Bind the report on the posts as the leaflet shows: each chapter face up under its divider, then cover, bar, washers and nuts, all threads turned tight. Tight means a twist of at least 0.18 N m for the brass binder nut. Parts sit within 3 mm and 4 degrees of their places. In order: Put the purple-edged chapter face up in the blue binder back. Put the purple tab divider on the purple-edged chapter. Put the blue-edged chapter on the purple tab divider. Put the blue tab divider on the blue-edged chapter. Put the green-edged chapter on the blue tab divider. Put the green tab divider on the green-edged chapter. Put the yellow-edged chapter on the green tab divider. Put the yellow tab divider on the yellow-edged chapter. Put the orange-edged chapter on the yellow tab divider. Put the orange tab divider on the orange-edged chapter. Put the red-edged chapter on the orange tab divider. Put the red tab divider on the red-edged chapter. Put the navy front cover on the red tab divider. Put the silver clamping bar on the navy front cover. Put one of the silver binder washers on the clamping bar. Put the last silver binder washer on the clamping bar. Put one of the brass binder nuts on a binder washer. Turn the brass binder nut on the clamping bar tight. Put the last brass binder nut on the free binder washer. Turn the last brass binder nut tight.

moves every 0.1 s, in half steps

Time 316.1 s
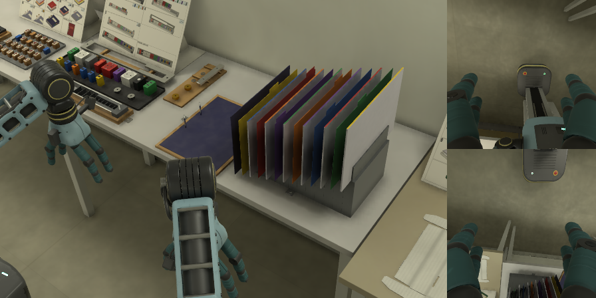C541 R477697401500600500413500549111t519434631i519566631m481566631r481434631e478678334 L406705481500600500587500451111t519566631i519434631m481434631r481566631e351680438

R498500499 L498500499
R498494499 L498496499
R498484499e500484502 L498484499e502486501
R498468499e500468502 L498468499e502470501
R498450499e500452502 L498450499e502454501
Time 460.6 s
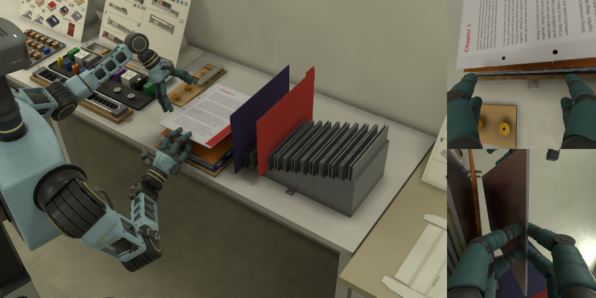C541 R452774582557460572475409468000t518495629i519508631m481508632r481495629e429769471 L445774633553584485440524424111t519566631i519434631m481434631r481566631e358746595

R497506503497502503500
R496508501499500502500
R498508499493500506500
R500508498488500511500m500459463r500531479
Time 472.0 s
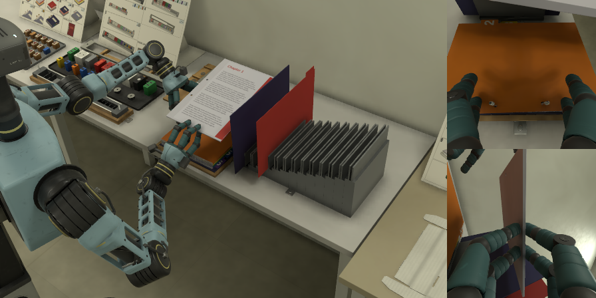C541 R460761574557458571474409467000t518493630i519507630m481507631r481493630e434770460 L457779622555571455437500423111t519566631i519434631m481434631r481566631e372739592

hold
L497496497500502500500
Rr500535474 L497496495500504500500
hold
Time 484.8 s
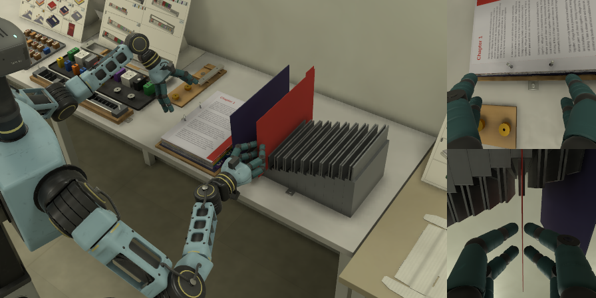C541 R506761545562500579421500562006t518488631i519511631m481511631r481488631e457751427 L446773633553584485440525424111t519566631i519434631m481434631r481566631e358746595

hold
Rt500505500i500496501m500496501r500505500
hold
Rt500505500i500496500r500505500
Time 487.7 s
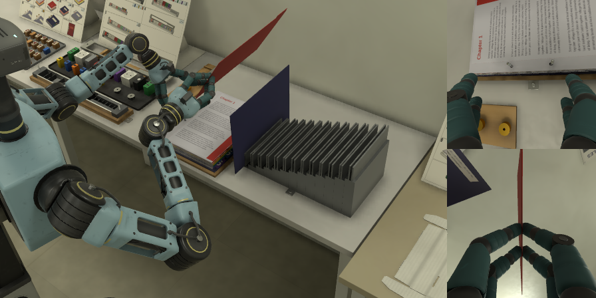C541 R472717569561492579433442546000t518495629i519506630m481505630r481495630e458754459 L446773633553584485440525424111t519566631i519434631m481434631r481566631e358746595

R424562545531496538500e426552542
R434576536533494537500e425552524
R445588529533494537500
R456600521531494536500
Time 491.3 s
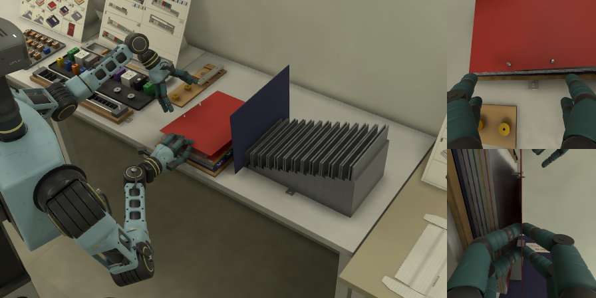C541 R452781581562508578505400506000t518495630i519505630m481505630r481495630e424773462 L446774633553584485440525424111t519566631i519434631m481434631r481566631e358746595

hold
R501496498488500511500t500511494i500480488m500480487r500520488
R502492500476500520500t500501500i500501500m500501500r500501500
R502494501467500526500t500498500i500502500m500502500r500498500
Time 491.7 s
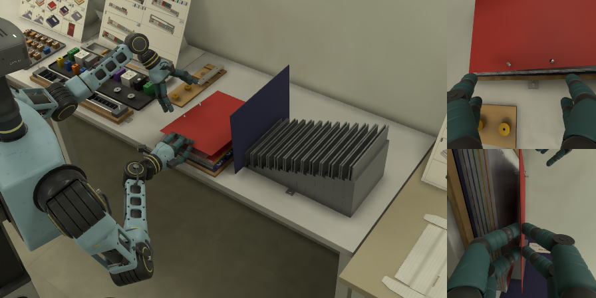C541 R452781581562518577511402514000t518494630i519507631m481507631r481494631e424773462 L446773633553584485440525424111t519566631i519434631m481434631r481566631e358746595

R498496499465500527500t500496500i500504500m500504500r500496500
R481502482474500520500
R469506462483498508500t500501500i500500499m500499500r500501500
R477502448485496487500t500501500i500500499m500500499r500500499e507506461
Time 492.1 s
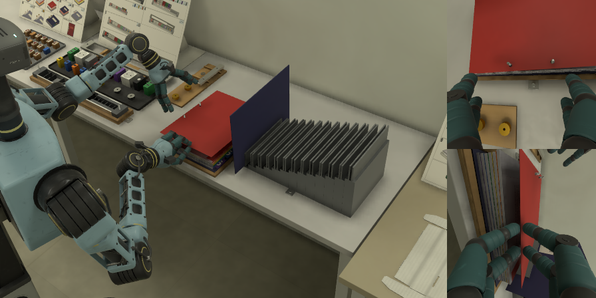C541 R449782578559534574520406527001t518491630i519509630m481509631r481491631e423773463 L446774633553584485440524424111t519566631i519434631m481434631r481566631e358746595

R501492444482494467500i500499500m500499500e529502456
R528484446474492451500t500499500i500502501m500502500r500499500
R546482452470488441500t500498501r500498501
R555480456466488436500t500498501r500498501
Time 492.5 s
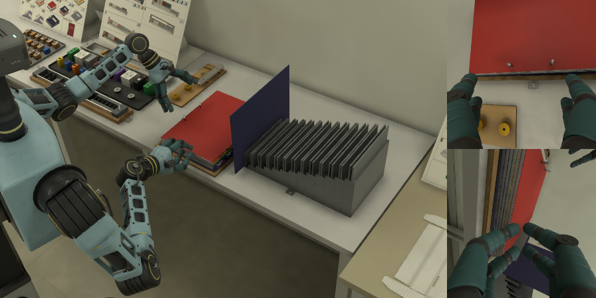C541 R453780570563529572494409541003t518491630i519510631m481510631r481490630e429773456 L446774633553584485440525424111t519566631i519434631m481434631r481566631e358746595

R558480458466488434500t500498501m500502501
R560478459466488434500i500501500
R560478459466488436500r500499500
R561480461466488436500t500499500
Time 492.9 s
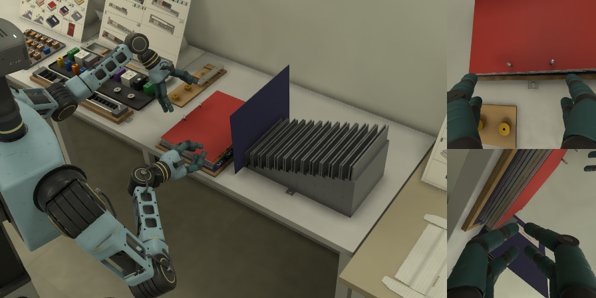C541 R463776564566519572460428556005t518489631i519511631m481511631r481489631e438769449 L446773633553584485440525424111t519566631i519434631m481434631r481566631e358746595

R563480461466488436500e565464460
R563480461466488436500e562460459
R562480459466488434500e560456457
R560478459466488434500
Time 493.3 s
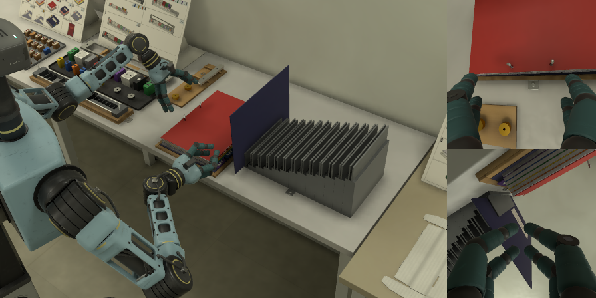C541 R473773557566509574434459563006t518488631i519511631m481512631r481489631e448763442 L446773633553584485440525424111t519566631i519434631m481434631r481566631e358746595

R561478461466488436500
R557480464470488441500
R550484468474490449500
R534488478482494465500
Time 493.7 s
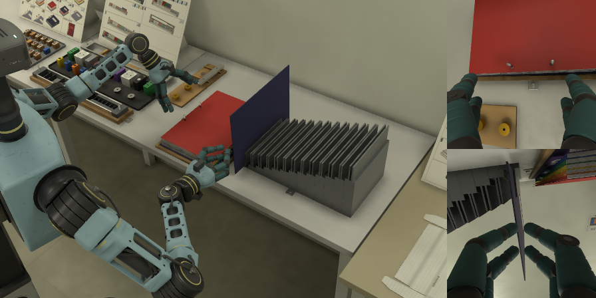C541 R482770552563501578422494563006t518488631i519511631m481512631r481489631e456756435 L446773633553584485440525424111t519566631i519434631m481434631r481566631e358746595

R518492488489498480500
R505496495
hold
hold
hold
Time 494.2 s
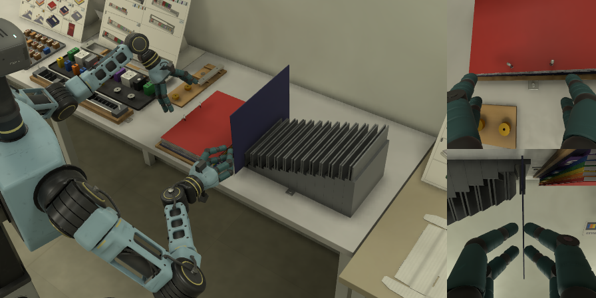C541 R484769551563500578422500563006t518488631i519511631m481512631r481489631e457754433 L446773633553584485440525424111t519566631i519434631m481434631r481566631e358746595

hold
hold
R498500500
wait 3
R506498507
R514498517
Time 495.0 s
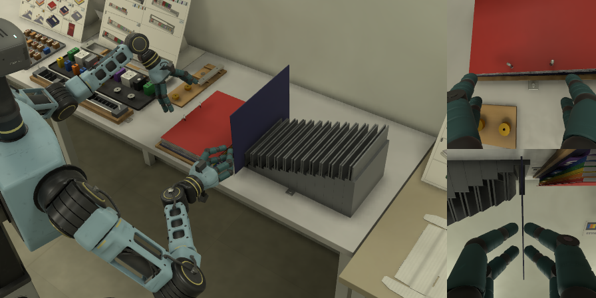C541 R484769551563500578422500563006t518488631i519511631m481512631r481489631e457755434 L446773633553584485440525424111t519566631i519434631m481434631r481566631e358746595

R520498526
R521498530
R521500530
R519498528
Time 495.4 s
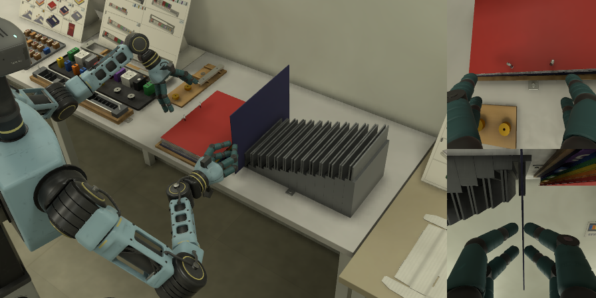C541 R487769556563500578422500563006t518488631i519511631m481512631r481489631e457755438 L446773633553584485440525424111t519566631i519434631m481434631r481566631e358746595

R515498519
hold
hold
Rt500505500i500496500m500494500r500504500
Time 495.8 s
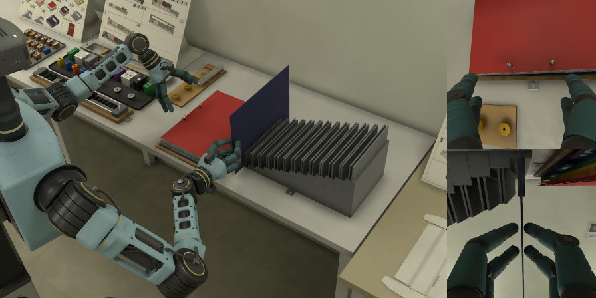C541 R489769559563500578422500563006t518488631i519511631m481512631r481489631e458756440 L446773633553584485440525424111t519566631i519434631m481434631r481566631e358746595

hold
Rt500505500i500496500r500504500
Rt500501500i500496500m500498499r500504500
Rt500506498i500492497m500490496r500508497
Rt500516491i500477487m500475485r500522487
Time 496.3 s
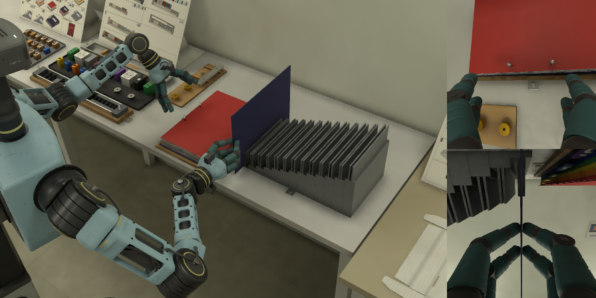C541 R489769559563500578422500563000t518493631i519507631m481507632r481492631e458755440 L446773633553584485440525424111t519566631i519434631m481434631r481566631e358746595

Rt500524484i500466475m500464473r500534475
Rt500526482i500464471m500462469r500536471
R498496499t500525484m500463471r500535473
R498476499t500524484i500465472
R498450499e518480498
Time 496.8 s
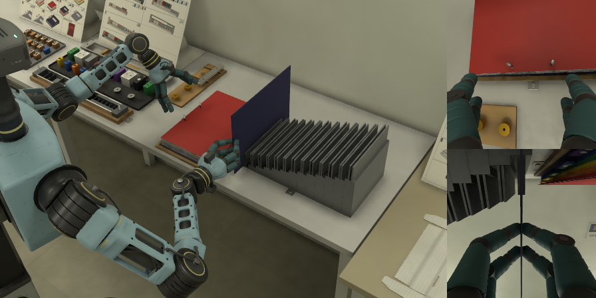C541 R489768559562500578422500562000t518494630i519506630m481506631r481494630e458755440 L446773633553584485440525424111t519566631i519434631m481434631r481566631e358746595

R500420498
R498398499502500501500
R494386501505498503500
R487386505510498508500
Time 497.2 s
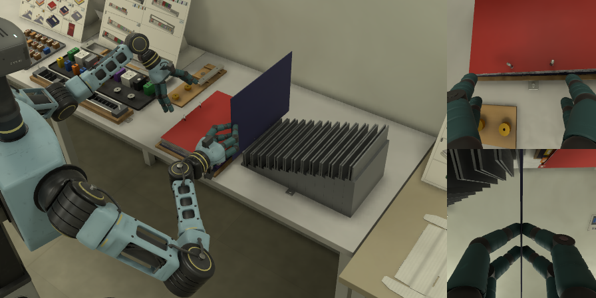C541 R489752559562501578422499562000t518494630i519506630m481506631r481494630e462750440 L446773633553584485440525424111t519566631i519434631m481434631r481566631e358746595

R478414511521498518500
R467452518529496526500
R460484522534496533500e479528525
R456506523537496534500e471536525
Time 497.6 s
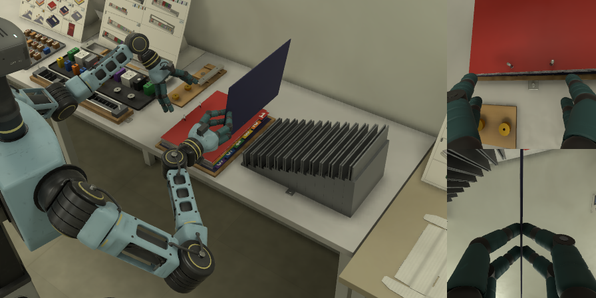C541 R484744562561499579422478559000t518494630i519506630m481506631r481494630e462751442 L446773633553584485440525424111t519566631i519434631m481434631r481566631e358746595

R454514523537496534500e465540525
R454518523537494534500
R454520523537494534500
R454522523535494537500
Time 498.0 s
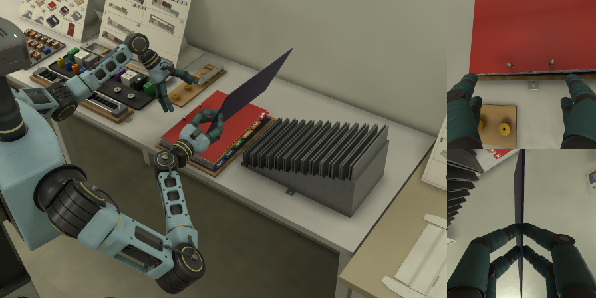C541 R477747567560494580428451550000t518495630i519506630m481506631r481494630e456757446 L446773633553584485440525424111t519566631i519434631m481434631r481566631e358746595

R454522523535496537500
R453524526535496537500
R453526526537496534500t500523486m500463470r500535472
R453528526537494534500
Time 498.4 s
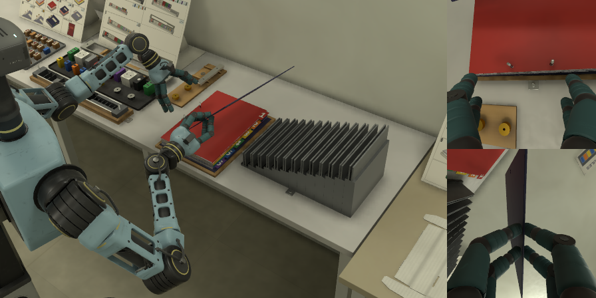C541 R469751571559491580440429536000t519495629i519507630m481506631r481494630e447764451 L446773633553584485440525424111t519566631i519434631m481434631r481566631e358746595

R450528524537494534500
R450530524535494537500e451524528
R448532525535494537500e454520529
R451534526535494537500
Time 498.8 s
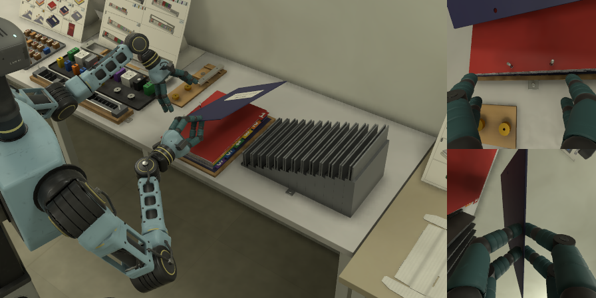C541 R462757576559487580456412519000t519495629i519507630m481506631r481494630e438769455 L446773633553584485440525424111t519566631i519434631m481434631r481566631e358746595

R451534526537494534500
R451536526537496534500i500463471m500462469r500534474
R454544523537496534500
R461552519535496535500
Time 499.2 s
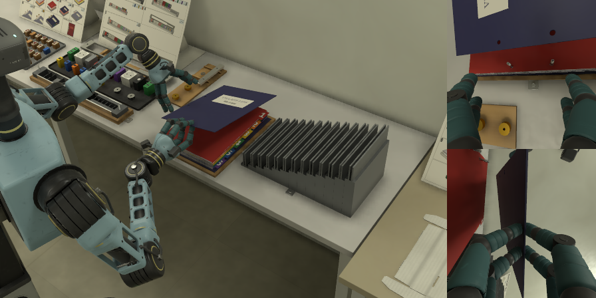C541 R454763580561483578474403499000t519495629i519507631m481506631r481495629e431771461 L446773633553584485440525424111t519566631i519434631m481434631r481566631e358746595

R474560510530494530500
R482558504524494525500
R494542499516496515500
Rt500522487i500463470
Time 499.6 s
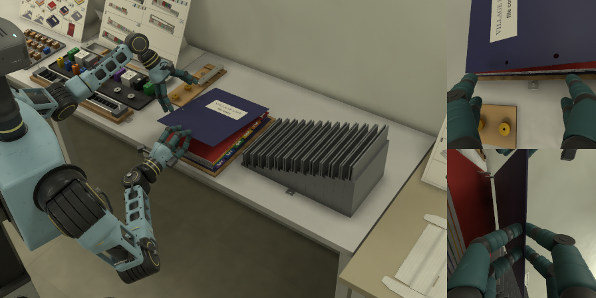C541 R451772582561481577488402486000t519495629i519507631m481506631r481495629e428771464 L446774633553584485440525424111t519566631i519434631m481434631r481566631e358746595

R500508498
hold
hold
hold
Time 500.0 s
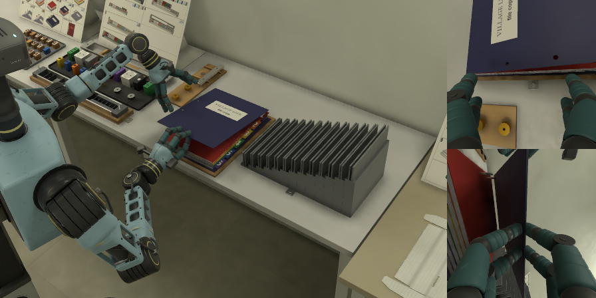C541 R451773582561481577488402486000t518495629i519507631m481506631r481495629e428771464 L446774633553584485440525424111t519566631i519434631m481434631r481566631e358746595

R501498496502500500500
hold
R501504498503502497500
R501512498508502492500t500521488i500463469m500462468
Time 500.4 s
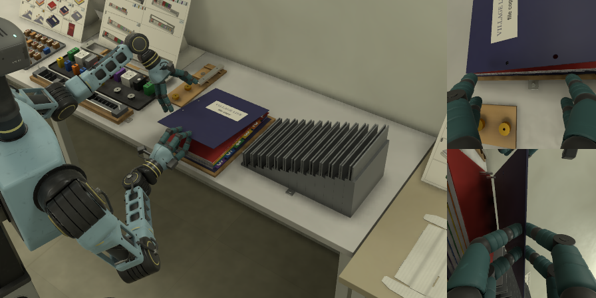C541 R452773581561480577487402485000t519495629i519507631m481506631r481495629e428771464 L446773633553584485440525424111t519566631i519434631m481434631r481566631e358746595

R501518498510502489500
R500516498
R500514498
R500510498
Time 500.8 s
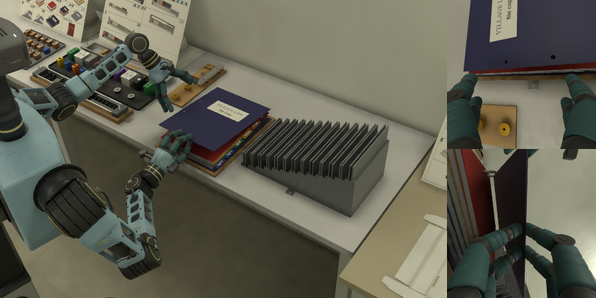C541 R452776582561475575483403481000t519495629i519507631m481506631r481495629e428771466 L446774633553584485440525424111t519566631i519434631m481434631r481566631e358746595

R500510498499500502500
R500512498494500508500
R499514496485500514500
R499512496476502520500
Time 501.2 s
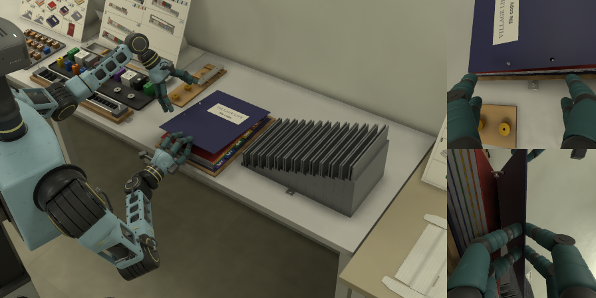C541 R452779582562482576488402487000t518495629i519507631m481506631r481495629e427771466 L446774633553584485440525424111t519566631i519434631m481434631r481566631e358746595

R499510496471502523500
R499508496467500526500
R499508496467500526500
R500506498467500526500
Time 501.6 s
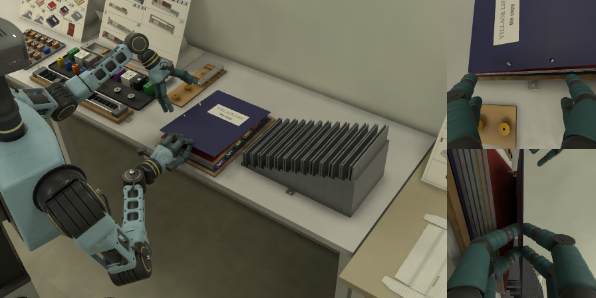C541 R452781581563505577503400505000t519494630i519506630m481506631r481494630e423773463 L446773633553584485440525424111t519566631i519434631m481434631r481566631e358746595

R500502498474500520500
R498502499
R500500498493500506500
hold
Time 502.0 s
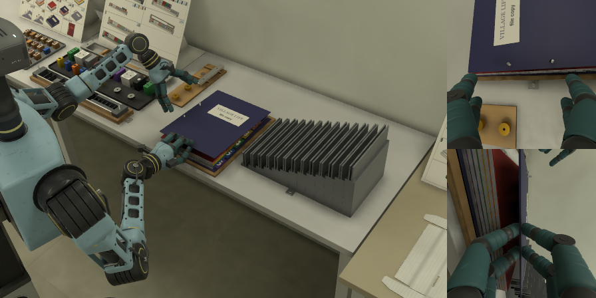C541 R452782581562517576510401514000t519494630i519506630m481505630r481493630e421773463 L446773633553584485440525424111t519566631i519434631m481434631r481566631e358746595

R500498498
hold
R500498498499500502500t500517491i500472480m500470479r500528481 Lt500494500i500506500m500506500r500494500
R502494500493500506500t500506497i500489494m500489494r500510495 Lt500488500i500512500m500512500r500488500
R502490500488500511500t500499500i500501500m500501500r500499500 Lt500488500i500512500r500488500
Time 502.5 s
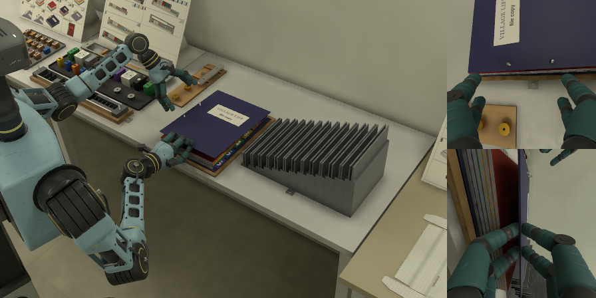C541 R452781581562519576512402516000t519493630i519506630m481506631r481492631e421773463 L446773633553584485440525424100t519558631i519441631m481441632r481559631e358746595

R502490500481500515500t500497500i500503500m500503500r500497500 Lt500489500i500511500m500510500r500489500
R497494497477500518500t500497500i500504500m500504500r500497500 Lt500489500i500511500m500510500r500489500
R483502481481500515500 Lt500489500i500511500m500510500r500489500
R470506462 Lt500489500i500511500m500510500r500489500
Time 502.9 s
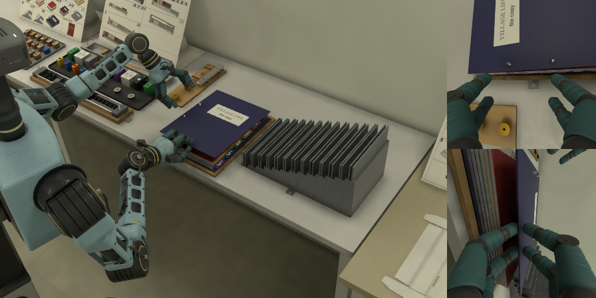C541 R451781580560533573520406526004t519489631i519510630m481510631r481489631e421773464 L446774633553584485440524424074t519544631i519454631m481453632r481546631e358746595

R481504437493498496500t500499499r500499499e504510448 Lt500489500i500511500m500510500r500489500
R506496419492496483500e524508427 Lt500489500i500511500m500510500r500489500
R535490397489492470500t500499500m500502500r500499500e547500403 Lt500489500i500511500m500510500r500489500
R554486378485492462500i500502501e556490380 Lt500495500i500510500m500511500r500489500
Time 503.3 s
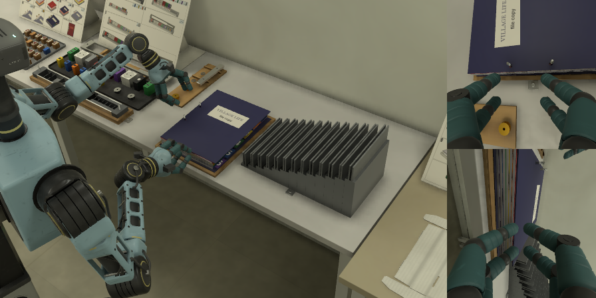C541 R451781567560531573510406532006t519488630i519510630m481511631r481488630e423774454 L446773633553584485440525424049t519531631i519466632m481464632r481534632e358746595

R563484364484490459500t500499501m500502500r500499501e564476364 Lt500495500i500505500m500510500r500495500
R565482357484490457500i500502501m500502500e564458353 Li500505499m500505499r500496499
R565480355483488455500e563440350 Lt500497499i500504499m500503499r500496499
R566480353483488455500e559420350 Lt500499500i500502500r500498500
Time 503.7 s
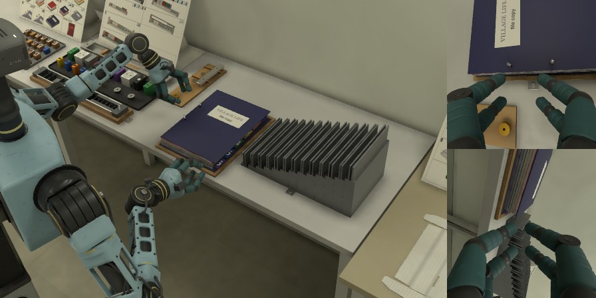C541 R462778544562524575486410541008t519487631i519512631m481513631r481487631e434769430 L446773633553584485440525424040t519528631i519472631m481471631r481528631e358746595

R566480353483488453500i500501500e556400355 Lm500501500r500499500
R565482357483490455500e553384366
R557482376484490459500
R544484399488492466500
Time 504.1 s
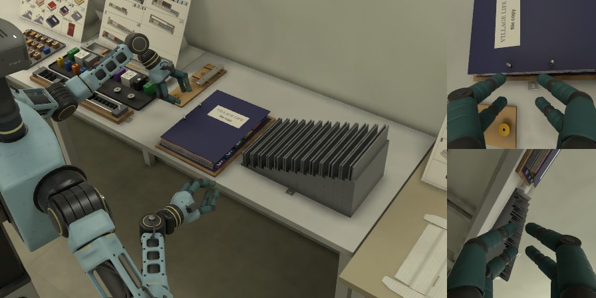C541 R472775522562517577463420547009t519487631i519513631m481513631r481487631e442751407 L446773633553584485440525424040t519528631i519472631m481471631r481528631e358746595

R528490436
R513494466497498488500
hold
R501498496
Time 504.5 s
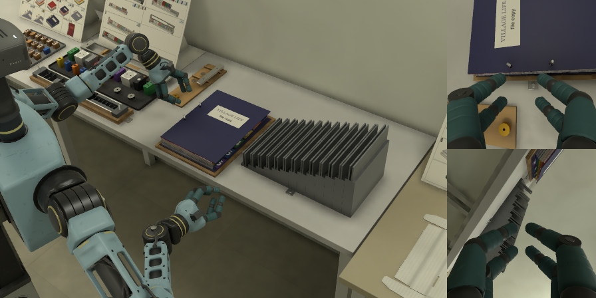C541 R475774516562514577457424548009t519487631i519513631m481513631r481487631e445742401 L446773633553584485440525424040t519528631i519472631m481472631r481528631e358746595

hold
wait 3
L499500502
hold
hold
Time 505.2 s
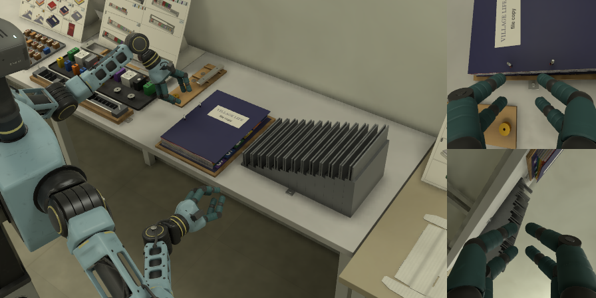C541 R475774516562514577457424548009t519487631i519513631m481513631r481487631e445742401 L446774633553584485440525424040t519528631i519472631m481472631r481528631e358746595

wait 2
R498498499 L498500499
R498492499e500492502 Le496490501
R498482499e500484502 Le496484499
R498472500e500474502 L498500499e497476497
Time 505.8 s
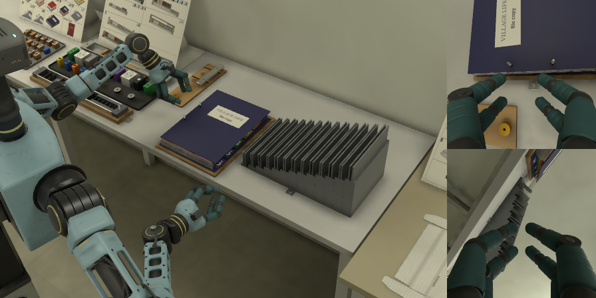C541 R475773516562514577457424548009t519487631i519513631m481513631r481487631e445741401 L446774633553584485440525424040t519528631i519472631m481472631r481528631e358745595

R498464500e500466502 Le499472494
R500456500e500458502 Le500466492
R500452498e500452500 Le502462491
R500448498e500450500 Le502460491
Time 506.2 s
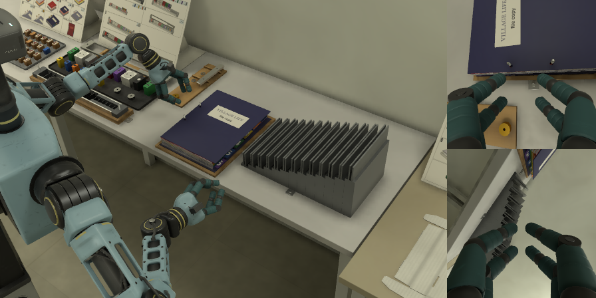C541 R475767516562514577457424548009t519487631i519513631m481513631r481487631e445735401 L446774633553584485440524424040t519528631i519472631m481472631r481528631e357740594

R498450499e500450500 Le502460491
R498450499e500454500 Le502460491
R498456499e500458500 Le504464493
R498462499e500464500 L498498499e504468493
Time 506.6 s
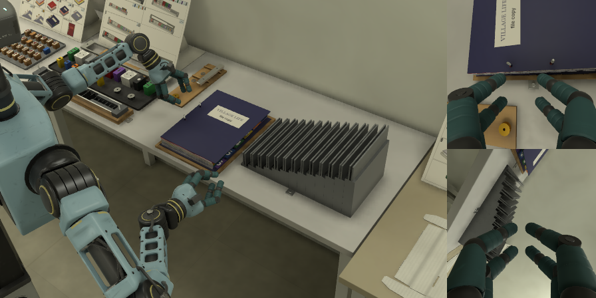C541 R475759516562514577457424548009t519487631i519513631m481513631r481487631e445727401 L446774633553584485440524424040t519528631i519472631m481472631r481528631e358733593

R498472499e500474500 L498496499e503476495
R500482498 Le503484497
hold
hold
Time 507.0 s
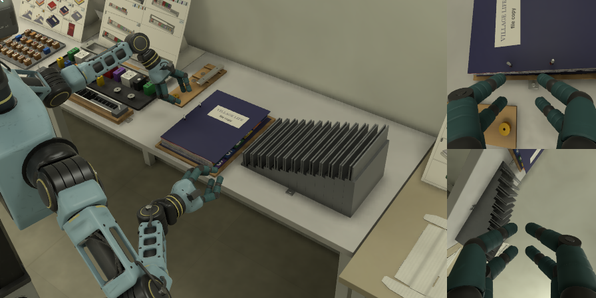C541 R475755516562514577457424548009t519487631i519513631m481513631r481487631e445723401 L446774633553584485440525424040t519528631i519472631m481472631r481528631e358730592

hold
R498498500
L498498499
L493498497 B501500499
L489498498500498500500 B502501498
L487498497 B503502496
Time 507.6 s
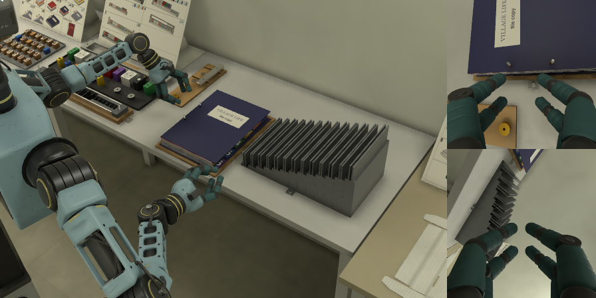C541 R475755516562514577457424548009t519487631i519513631m481513631r481487631e445723401 L446774633553584485440525424040t519528631i519472631m481472631r481528631e358731592

L483500496500498500500 B505502495
L476500495500498500500 B506502494
L472500494500496500500 B507502493
L468498493500496500500 B507503492
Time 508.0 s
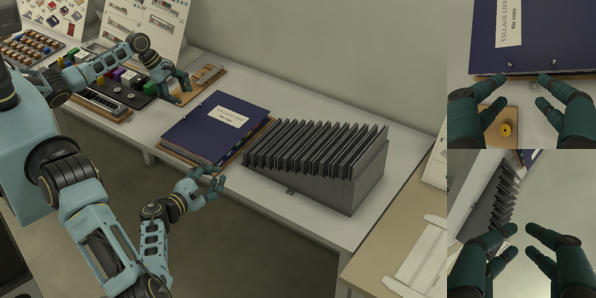C541 R477755517563514576458424549009t519487631i519513631m481513631r481487631e445723402 L446774633553584485440525424040t519528631i519472631m481472631r481528631e357733594

L463498492500496500500 B508503491
L459498491500496500500 B509504490
L457498492500494500500 B510504489
L455500490 B511504488
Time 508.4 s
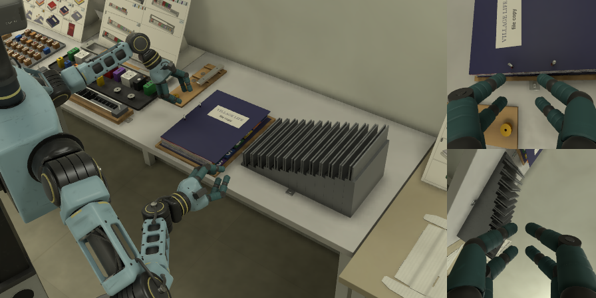C541 R480755516566514574459424550009t519487631i519513631m481513631r481487631e444723403 L446773633553584486440525424040t519528631i519472631m481472631r481528631e355736597

L450500489500494500500 B512504487
L446500488500494500500 B513505486
L442498489498494500500 B514506486
L440500488498492500500 B514506485
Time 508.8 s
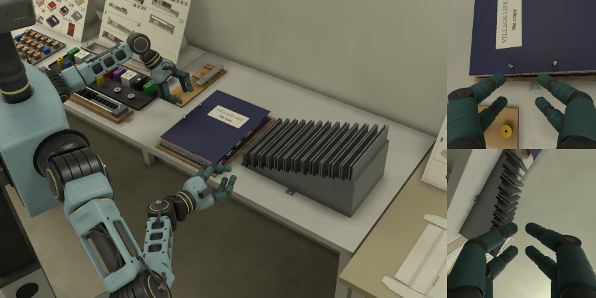C541 R484755517568514572461424552009t519487631i519513631m481513631r481487631e444723405 L447774633553584486440525424040t519528631i519472631m481472631r481528631e353738601

L438500488498492500500 B515506484
L437500486500492500500 B515505484
L435498486500492500500 B516506484
L433498485500492500500 B516506483
